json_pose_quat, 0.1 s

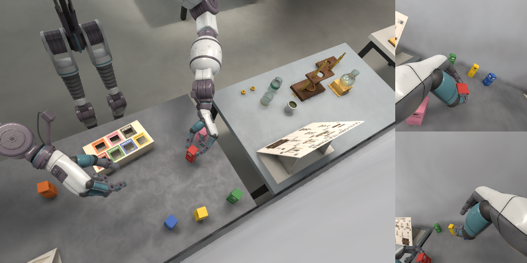R 734 -82 357, 17 76 -62, 98 -7 19, 24, tips 22 27 153, 22 88 155, 8 55 93. L 685 239 115, 33 -75 -58, -92 -39 -1, 17, tips 21 -31 153, 23 -82 155, 9 -54 88. Base. Camera 978 -81 1049, -34 35 -88, 49 86 15
{"right": {"position": [0.734, -0.082, 0.357], "rotation": [0.229, -0.630, -0.644, -0.369], "gripper": 0.024, "thumb": [0.022, 0.027, 0.153], "index": [0.022, 0.088, 0.155], "middle": [0.008, 0.055, 0.093]}, "left": {"position": [0.685, 0.239, 0.115], "rotation": [0.249, 0.741, -0.491, 0.385], "gripper": 0.017, "thumb": [0.021, -0.031, 0.153], "index": [0.023, -0.082, 0.155], "middle": [0.009, -0.054, 0.088]}, "base": [0.000, 0.000, 0.000]}

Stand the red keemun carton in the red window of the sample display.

{"right": {"index": [0.023, 0.087, 0.155]}, "left": {"position": [0.670, 0.190, 0.143], "rotation": [0.242, 0.735, -0.513, 0.371], "gripper": 0.002, "thumb": [0.022, -0.041, 0.151], "index": [0.025, -0.073, 0.153], "middle": [0.009, -0.054, 0.084]}}
